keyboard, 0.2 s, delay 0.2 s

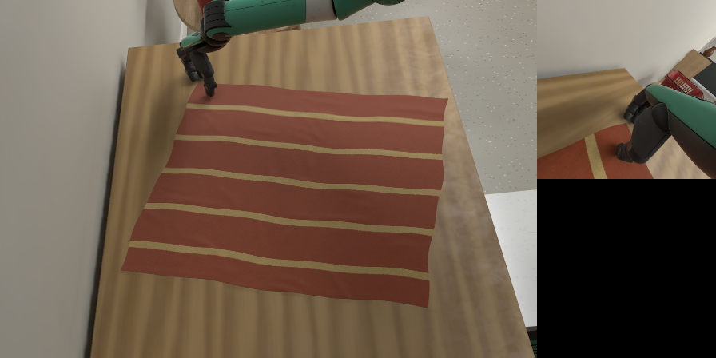R -285 1284 1692, 0 100 0, -49 0 87, 55, tips 20 20 153, 29 95 154, 6 96 154. Camera 1304, -7 69 72, 100 10 0

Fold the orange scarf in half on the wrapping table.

> d1 r4 s2 thumb 0 1 0
